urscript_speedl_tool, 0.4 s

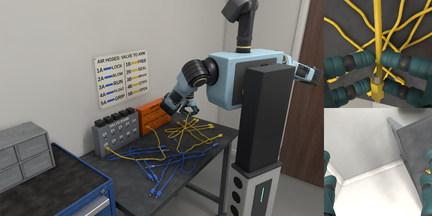R 570 518 1423, 0 100 0, -89 0 -45, 112, tips 19 -66 131, 19 66 131, -19 66 131, -19 -66 131. L 166 619 1388, 1 100 0, -94 1 34, 2, tips 19 8 109, 19 -10 108, -19 -13 108, -19 12 107. Base. Camera 1549, -1 37 93, 100 2 0

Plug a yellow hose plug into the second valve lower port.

speedl(in_tool([0.000, 0.000, 0.000, 0.00, 0.00, 0.00]), a=5) # right
rq_move(0) # right
set_thumb([0.000, 0.000, 0.000]) # right
set_index([0.000, 0.000, 0.000]) # right
set_middle([0.000, 0.000, 0.000]) # right
set_ring([0.000, 0.000, 0.000]) # right
speedl(in_tool([0.083, 0.212, -0.027, -0.02, -0.02, -0.95]), a=5) # left
rq_move(254) # left
set_thumb([0.000, 0.000, 0.000]) # left
set_index([0.000, 0.000, 0.000]) # left
set_middle([0.000, 0.000, 0.000]) # left
set_ring([0.000, 0.000, 0.000]) # left
set_base([0.000, 0.000, 0.000])
